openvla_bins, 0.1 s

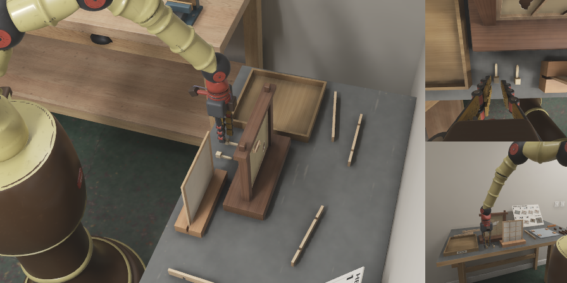R 35 -24 1726, 10 64 76, -33 74 -58, 23. Camera 1355, -9 -63 -77

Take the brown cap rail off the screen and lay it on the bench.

128 122 115 127 121 119 105
